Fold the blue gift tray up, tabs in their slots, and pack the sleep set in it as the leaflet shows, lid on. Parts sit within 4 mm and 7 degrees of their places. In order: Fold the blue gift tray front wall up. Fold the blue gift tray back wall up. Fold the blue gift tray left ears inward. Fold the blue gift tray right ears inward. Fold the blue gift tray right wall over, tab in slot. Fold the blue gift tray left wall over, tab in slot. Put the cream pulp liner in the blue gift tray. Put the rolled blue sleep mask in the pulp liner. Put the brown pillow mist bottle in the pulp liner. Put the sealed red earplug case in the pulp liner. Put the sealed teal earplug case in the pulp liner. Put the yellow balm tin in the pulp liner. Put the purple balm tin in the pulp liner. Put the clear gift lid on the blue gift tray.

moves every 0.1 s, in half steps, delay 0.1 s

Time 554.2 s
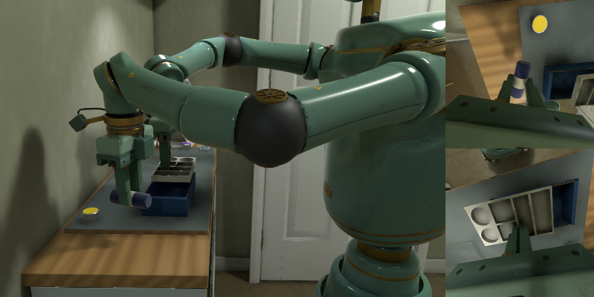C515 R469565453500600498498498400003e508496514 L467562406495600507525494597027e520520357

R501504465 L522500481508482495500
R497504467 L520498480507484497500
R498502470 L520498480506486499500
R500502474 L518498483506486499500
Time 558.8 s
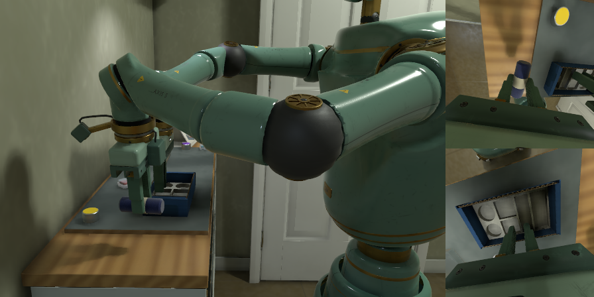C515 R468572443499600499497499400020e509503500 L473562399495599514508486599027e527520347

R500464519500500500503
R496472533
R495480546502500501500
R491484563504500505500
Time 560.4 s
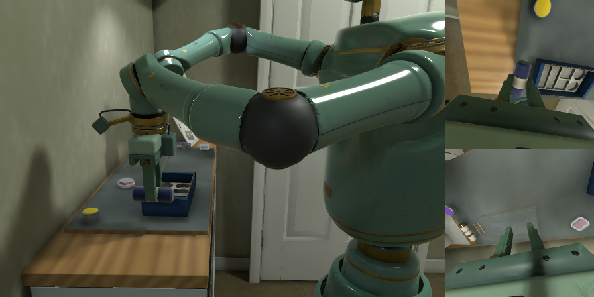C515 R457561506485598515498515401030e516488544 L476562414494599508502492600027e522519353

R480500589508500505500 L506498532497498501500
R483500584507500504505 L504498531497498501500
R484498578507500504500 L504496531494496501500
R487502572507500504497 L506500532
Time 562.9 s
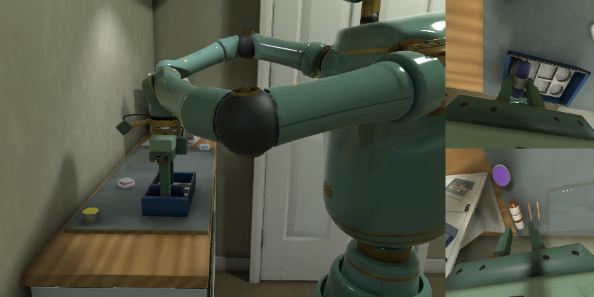C515 R448565553478594526497526404032e526492563 L478569434493600500497500600027e515520369

L502510501
L503510499
L501510498
L501510498
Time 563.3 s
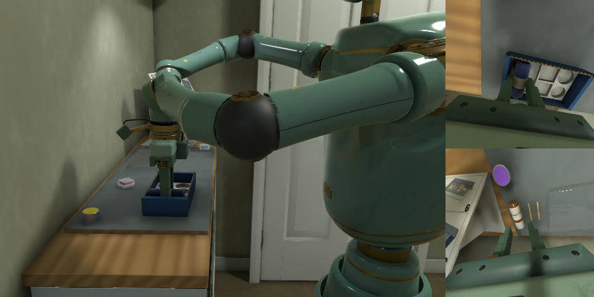C515 R448565553478594526497526404032e526492563 L478572434493600500497500600027e515522369

L500508500
L500508500
L500508500
L500498500
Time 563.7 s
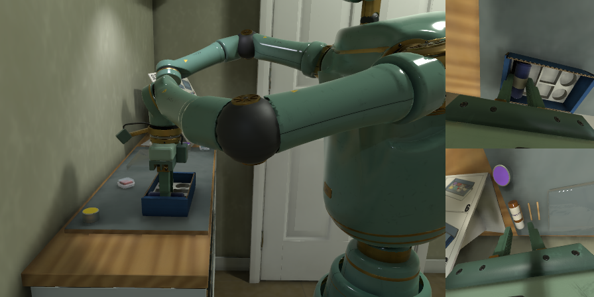C515 R448565553478594526497526404032e526492563 L478573434493600500497500600027e515523370

hold
hold
L503498499
hold
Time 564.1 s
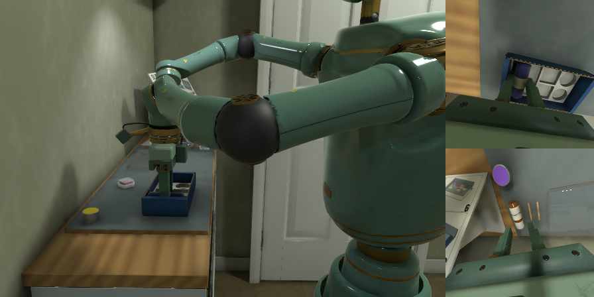C515 R448565553478594526497526404032e526492563 L478573434493600500497500600027e515523370

hold
R502502504497500501500 L502500501501500498514
R503508507497498501500 L502502501501500498504
R503512507496498500500 L502500501500500500496
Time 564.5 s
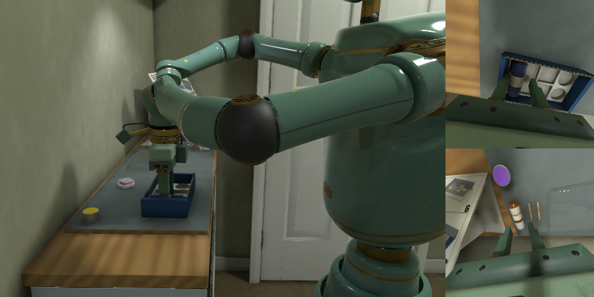C515 R448566553478594525498525403032e526492564 L478574434494600500497500600040e515523369

R503512507496498500503
R504514509496498500500 L500494500500500500496
R505516508494498501500 L500490500
R503516507494498501496 L502484501500500500497
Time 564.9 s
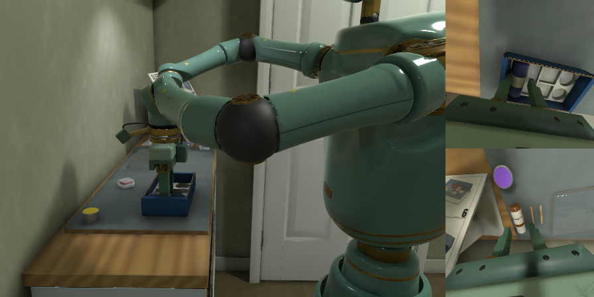C515 R448569555478595522499522402035e527494566 L478573434494600500497500600032e515523370

R502518504496498500500 L504480500
R501516503 L502478501
R501516503497500501500 L499474502500502500500
R501516503497500501500 L494476506499506502500
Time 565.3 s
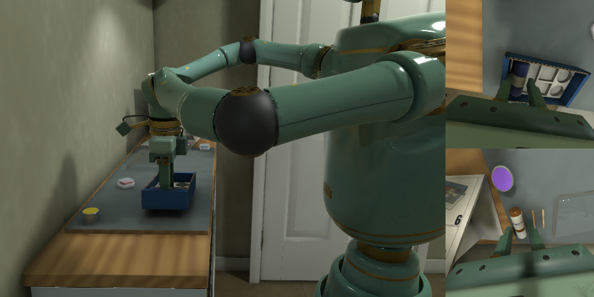C515 R448573556477596519500519402031e527497567 L478569434494600500497500600031e515520369

R498516503497500501500 L487480509500510504505
R496516502497500501503 L481480512501512506500
R498512503 L477482514501514506503
R499506502 L477488521500518507500
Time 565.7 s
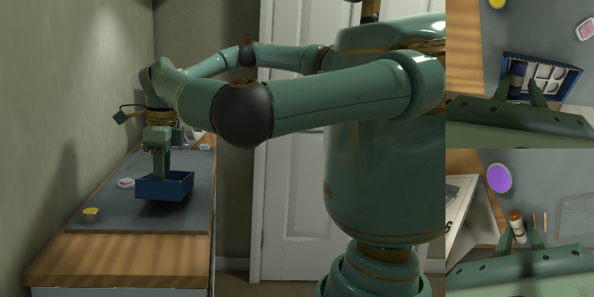C515 R448577557477596517500517401034e527499567 L475564436491600501505500600039e513518372

R500500500500500500496 L475494525502520508500
R502498501 L472498530502522508500
L469500535502524508505
L467500541502528508500
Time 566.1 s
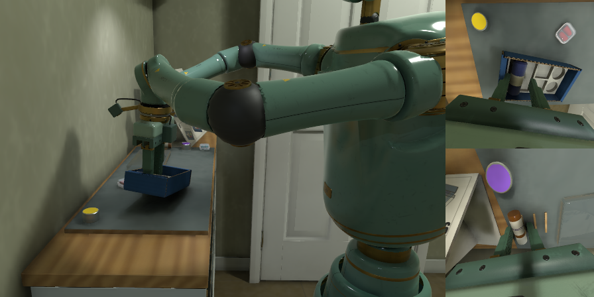C515 R448578557477596517500517401030e527500567 L469564442486599504521500598044e512518378

L467500541505530508500
L468500544505530508500
L470500545504530509504
L468500544504528509500
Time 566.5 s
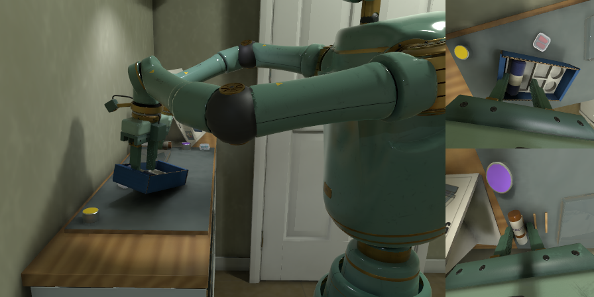C515 R448578557477596517500517401030e527500567 L463564450482598510543499590048e511521387

L468500539505526508500
L470504536503524507500
L474508533503520507500
L476512530506518506500
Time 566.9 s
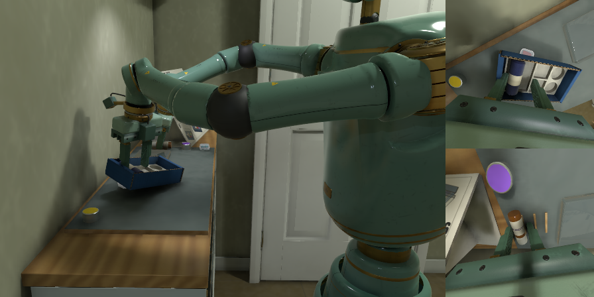C515 R448578557477596517500517401030e527500567 L456565458481597515559499580048e511521398

L478514524506516506504
L481514519504514505500
L486514515502512504500
L492510509502508504497
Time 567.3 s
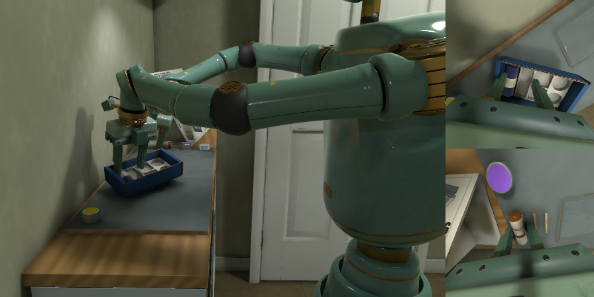C515 R448578557477596517500517401030e527500567 L452568462480596521569499573052e511521406

L498504503502502501500
L500504500
hold
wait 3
L502502501
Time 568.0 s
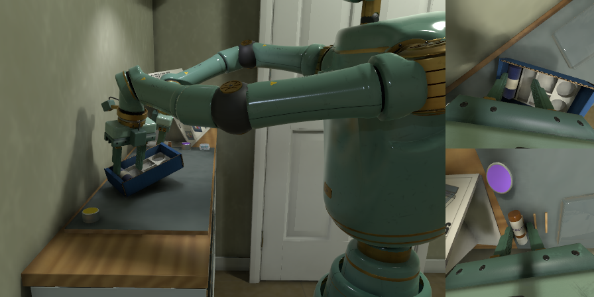C515 R448578557477596517500517401030e527500567 L451569463479595522570499571049e512521407

L503500502
hold
L503498502
L503498502
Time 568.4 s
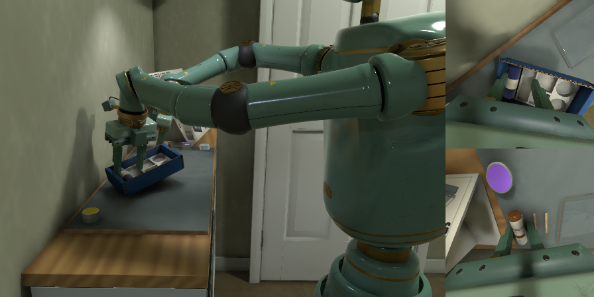C515 R448578557477596517500517401030e527500567 L451569463479595522570499571049e512521407

L503498502
L503498502
L505496503
L504496505
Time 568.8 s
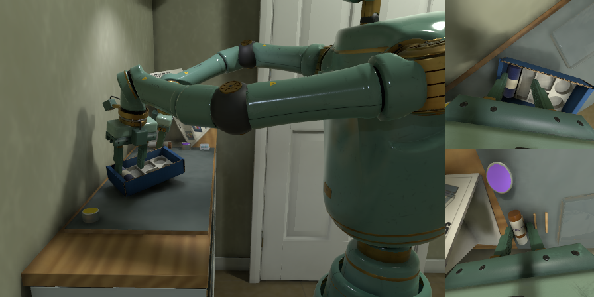C515 R448578557477596517500517401030e527500567 L452568464479595522570499571049e512521407

L503498502
L503498502
L505496503
L504496505
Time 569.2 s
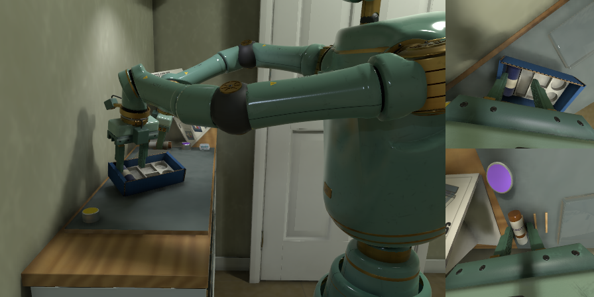C515 R448578557477596517500517401030e527500567 L452568465479595522570499571049e512521407

L503496502
L503494502
L504492500
L503492502
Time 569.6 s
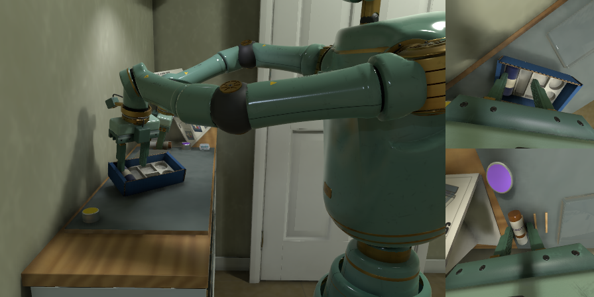C515 R448578557477596517500517401030e527500567 L453567465479595522570499571049e512521407

L503492502
L503492502
hold
hold
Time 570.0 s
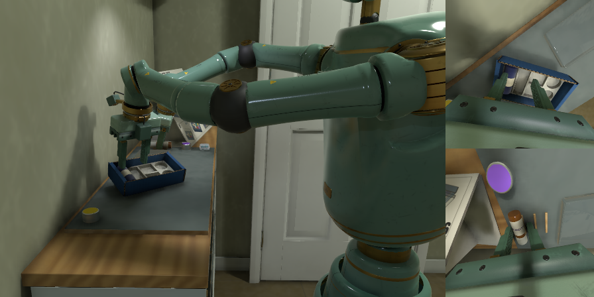C515 R448578557477596517500517401030e527500567 L453566466480595522570499571049e511521407

hold
hold
L503496499501502503503
L506492499502504504496
L507490500504504505496
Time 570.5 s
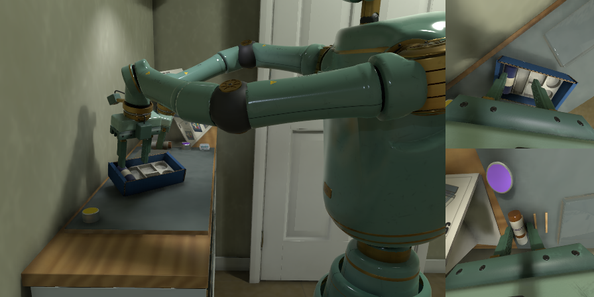C515 R448578557477596517500517401030e527500567 L454565466479595522571499570050e511521406

L509490501504504505497
L512492500504504505500
L515494502502504504497
L517496503501502503500
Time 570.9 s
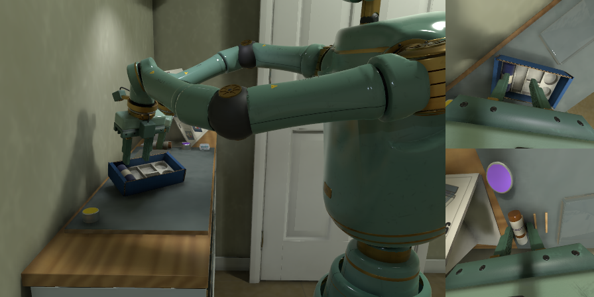C515 R448578557477596517500517401030e527500567 L456564466476593526573500568039e511522401

L522498507502500501496
L527500510
L532500513500500500496
L536500518
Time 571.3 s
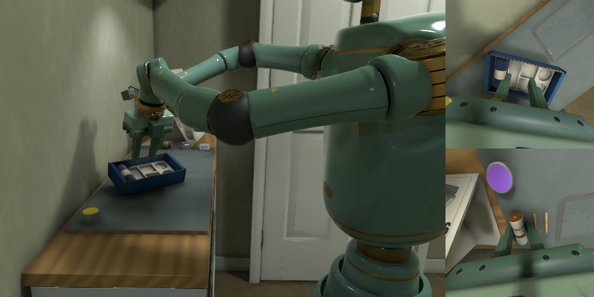C515 R448578557477596517500517401030e527500567 L461563468475593527573500568031e511524398

L538498522498502499497
L539498525
L539498525500500500500
L537500523
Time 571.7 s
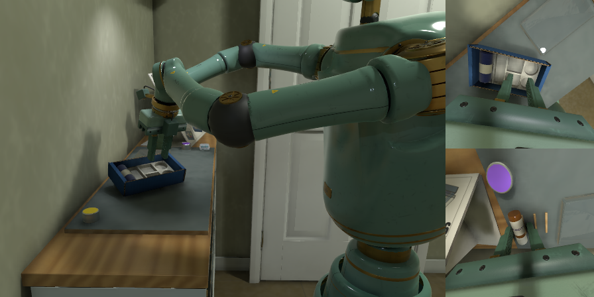C515 R448578557477596517500517401030e527500567 L469563472475593526574501568028e511525398

L534502521501500498496
L532506520
L529508518
L519510514
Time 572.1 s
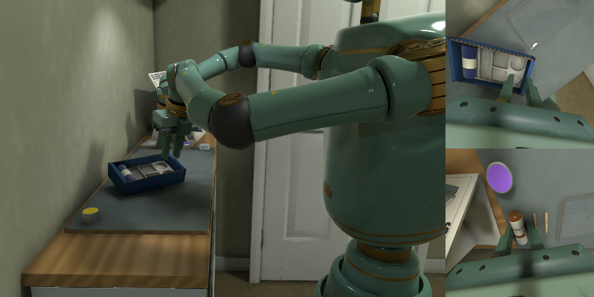C515 R448578557477596517500517401030e527500567 L476564477475593526573500568024e512526399

L509514513
L502518508
L498522506
L500520504
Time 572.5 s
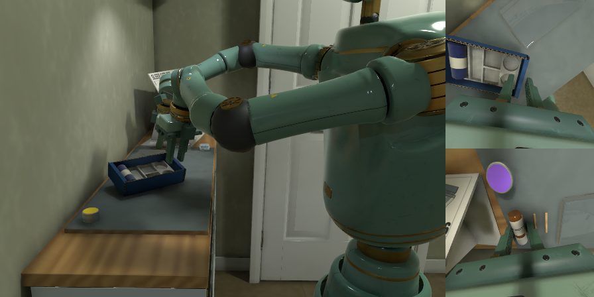C515 R448578557477596517500517401030e527500567 L478568480476593526573500568024e512528401

L500518504
L498516503
L496514502
L496508502
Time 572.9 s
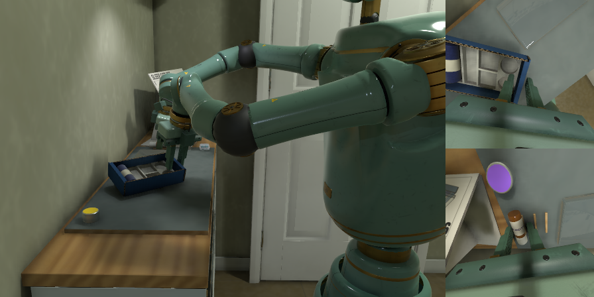C515 R448578557477596517500517401030e527500567 L477572481476593526574500568024e513530403

hold
hold
R500498500500500500494 L503498499500500500494
R500500500
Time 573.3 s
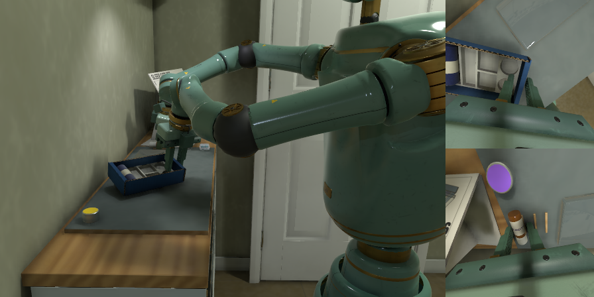C515 R448578557477596517500517401030e527500567 L477573481476593526574500568024e513531403

R502500501500500500494
hold
R500500500500500500494
hold
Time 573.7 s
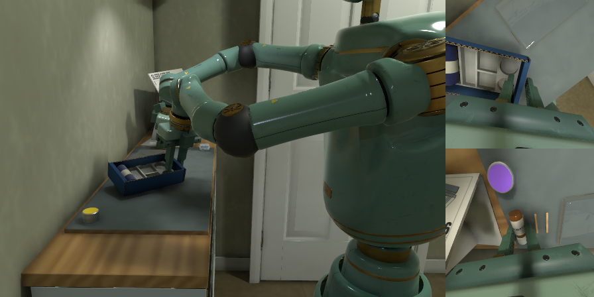C515 R448578557477596517500517401022e527500567 L477573481476593526574500568018e513531403

L500498500499500502494
hold
L502500501500500500496
hold
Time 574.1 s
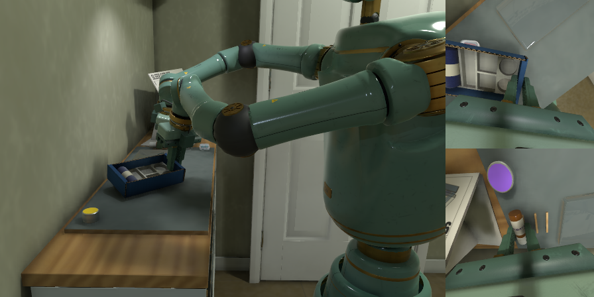C515 R448578557477596516500517401022e527500567 L477573481475593526574501568009e513530403

L501500498500500500497
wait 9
R501496498 L500496500
R501490498 L502492501497500501500
R504484498 L502488501496500500500
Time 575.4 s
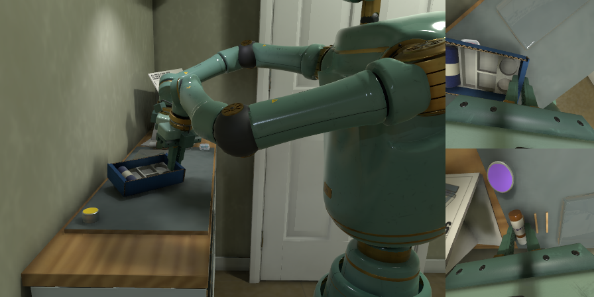C515 R448578557477596517500517401022e527500567 L477573481475593526574500568008e513530403

R504482498 L502488501494500498500
R504482498 L500488500494500498500
R503482495 L500488500494500498500
R503482495 L501488498492500497500
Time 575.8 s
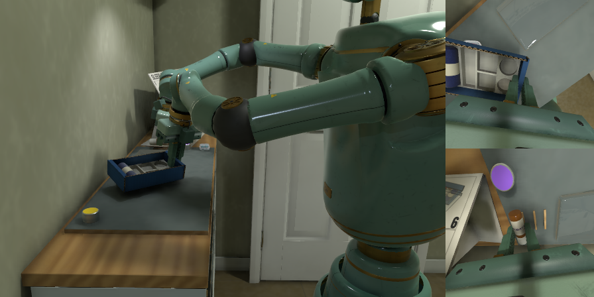C515 R448575557477596516500517401022e528498567 L477571481476594523573502568008e513528405

R504482493 L501488498490498496500
R504484493 L501488498490498496500
R505484492 L501488498492498495500
R507484488 L502490497492498495500
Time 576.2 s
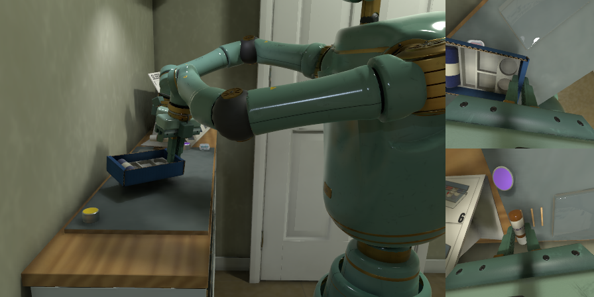C515 R449571555477596516500517401022e528496568 L477568481479596516573505568008e513524409

R509486489 L504492498492498495500
R509488489 L504492498490496494500
R507488488 L502492497490496494500
R506488487 L501494498492498495500
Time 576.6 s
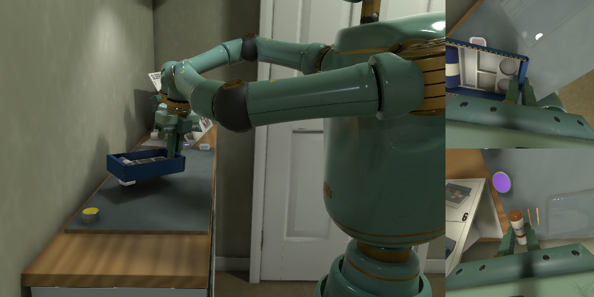C515 R450568553477596517500517401022e529494568 L477566481484598509572506570008e513521414

R506492490 L501494498493498496500
L503496499
R503498499
hold
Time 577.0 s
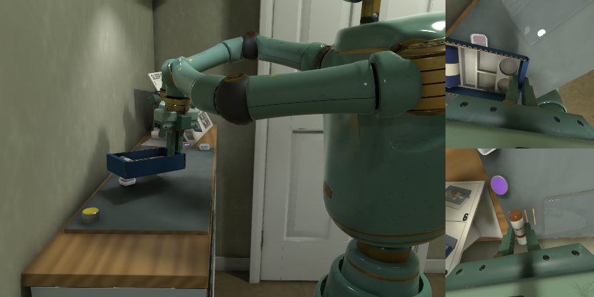C515 R451566551477596516500517401022e529493568 L477565480487599504571507570008e513519417

hold
L502500497500494500500
L503500495502490501500
L503498492502488501500
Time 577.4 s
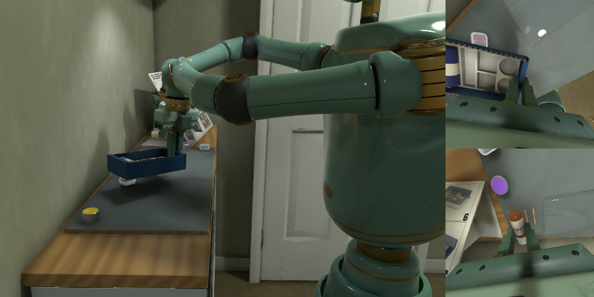C515 R451566551477596516500517401022e529493568 L477566480487599504569506572008e513519417

L501498491501486498500
L503500492501484498500
L505502492502482501500
L505502489502482501500
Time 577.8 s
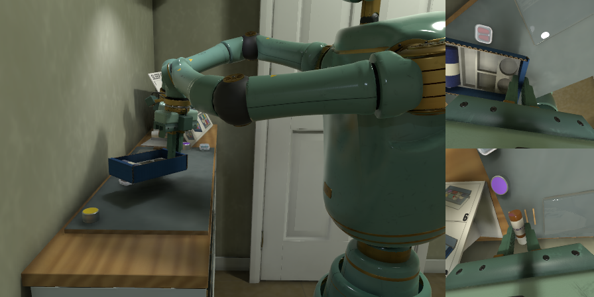C515 R451566551477596516500517401022e529493568 L478566479487599504560505580008e513519415

L504502486501482498500
L504502486501482498500
L504502486502480501500
L504502486502480501500
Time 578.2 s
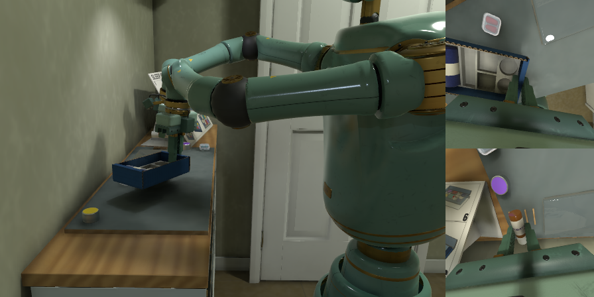C515 R451566551477596516500517401022e529493568 L478567477487599503548504588008e512519411

R501498498502500501500 L504502486501480498500
L503502483501478498500
L503502483500476500500
L505502482500476500500
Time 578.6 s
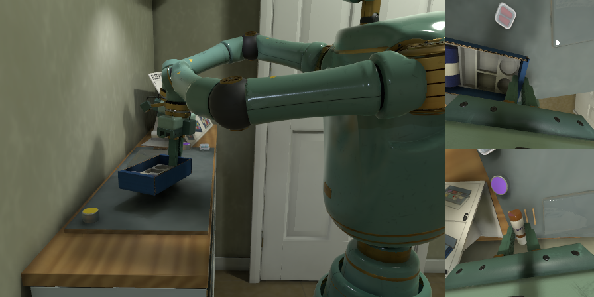C515 R451566551477596517500518402022e529493568 L478568474486599502532503595008e511519407

L505500482500478500500
L505502482500478500500
L505504482500478500500
L505506484500482500500
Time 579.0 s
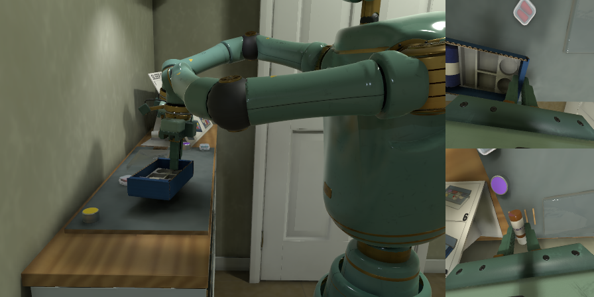C515 R451566551477596517500518402022e529493568 L479568470486599500515503599008e511519403

L504506486500484500500
L503506488501486498500
L505506489501488498500
L505508492500492500500
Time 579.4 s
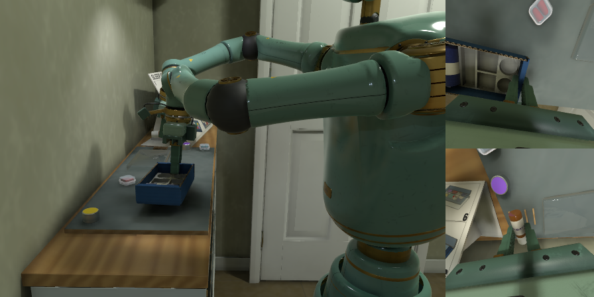C515 R451566551477596517500518402022e529493568 L479570468487599499504502600008e510519400

L503510495502494501500
L502512497502494501500
L500510496500496500500
hold
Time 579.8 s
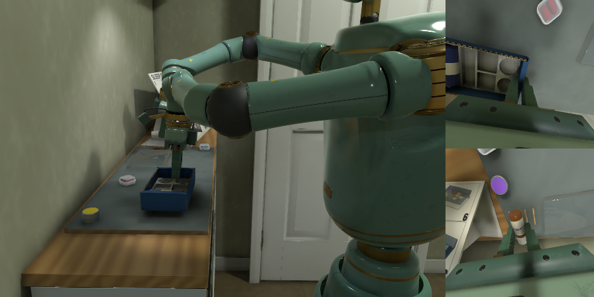C515 R451566551477596517500518402022e529493568 L479573467487599499498501600008e510520398

L501500498
L503500499
hold
hold
hold
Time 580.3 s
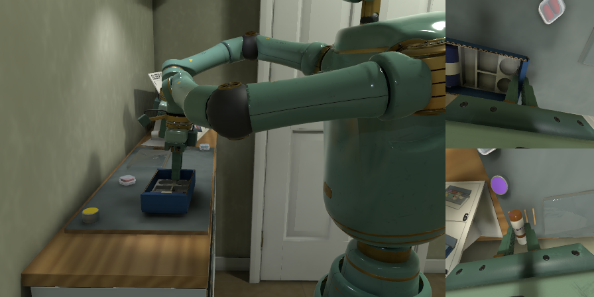C515 R451566551477596517500518402022e529493568 L479573466487599499498501600008e511521398

hold
L501502498502500501500
L503506499
L503508499
L500510500500500500500
L500510500
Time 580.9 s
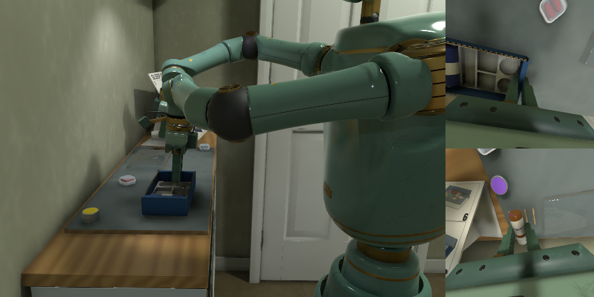C515 R451566551477596517500518402022e529493568 L479575466487599500498500600008e511522397

L500498500
hold
hold
L503498499
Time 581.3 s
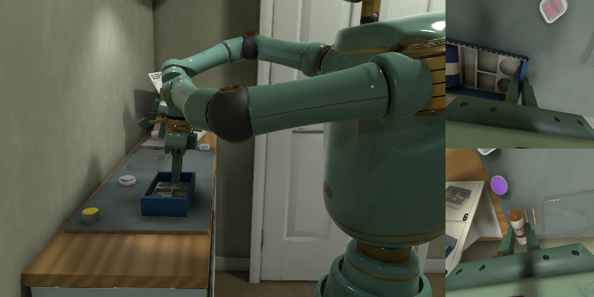C515 R451566551477596517500518402022e529493568 L479575466487599500497500600008e511522397

hold
hold
L500500500500500500513
L500500500502500501515
